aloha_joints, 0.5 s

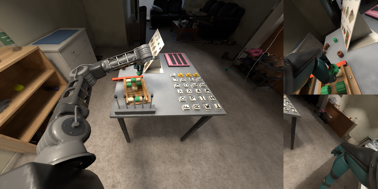R joints 22 114 -15 132 88 -52 43, 433 -365 163, 0 0 -100, 100 0 0, 96, tips 15 -12 123, 21 106 124, 4 106 125, -13 107 122. L joints 43 81 -31 98 46 -108 87, 458 627 120, -5 2 -100, -7 -100 -2, 18, tips 15 -24 124, 15 -68 125, 6 -45 63, -10 -42 56. Torso joints 225. Base. Head 63 49. Camera 195 70 557, 30 59 -75, 89 -45 0
[0.749, 1.419, -0.546, 1.715, 0.802, -1.880, 1.524, 0.19, 0.015, -0.024, 0.124, 0.015, -0.068, 0.125, 0.006, -0.045, 0.063, -0.010, -0.042, 0.056, 0.386, 1.994, -0.253, 2.313, 1.540, -0.909, 0.753, 1.00, 0.015, -0.012, 0.123, 0.021, 0.106, 0.124, 0.004, 0.106, 0.125, -0.013, 0.107, 0.122, 0.225, 0.000, 0.000, 0.000, 1.100, 0.850]

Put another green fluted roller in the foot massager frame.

[1.217, 1.402, -1.036, 1.755, 0.931, -2.015, 1.436, 0.03, 0.016, -0.038, 0.121, 0.017, -0.055, 0.122, 0.006, -0.045, 0.063, -0.010, -0.043, 0.056, 0.384, 1.998, -0.255, 2.313, 1.541, -0.904, 0.754, 1.00, 0.015, -0.012, 0.123, 0.021, 0.106, 0.124, 0.004, 0.106, 0.125, -0.013, 0.107, 0.122, 0.226, 0.000, 0.000, 0.000, 1.098, 0.851]
